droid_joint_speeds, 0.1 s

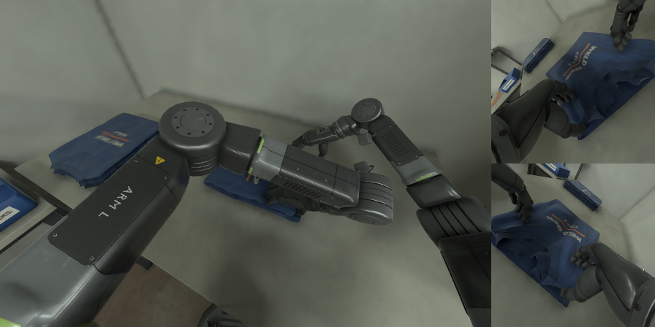R joints 74 33 -47 69 97 -85 -51, 583 -164 35, -10 13 -99, 18 98 11, 59, tips 15 9 124, 21 84 125, 4 84 125, -13 85 121, -28 87 110. L joints 107 -16 -103 88 81 -115 155, 407 -89 32, 6 8 -99, -58 -81 -10, 59, tips 15 -10 125, 21 -84 125, 4 -84 125, -13 -85 122, -28 -87 109. Torso joints 182. Base. Head 5 38. Camera 162 5 462, 67 7 -74, 9 -100 -2

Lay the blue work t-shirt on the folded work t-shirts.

[-0.04, 0.01, 0.00, 0.02, -0.01, 0.02, -0.01, 0.38, 0.000, 0.000, 0.000, 0.000, 0.000, 0.000, 0.000, 0.000, 0.000, 0.000, 0.000, 0.000, 0.000, 0.000, 0.000, -0.02, 0.01, -0.02, 0.02, -0.01, 0.01, 0.02, 0.38, 0.000, 0.000, 0.000, 0.000, 0.000, 0.000, 0.000, 0.000, 0.000, 0.000, 0.000, 0.000, 0.000, 0.000, 0.000, 0.000, 0.000, 0.000, 0.00, 0.00, 0.00]
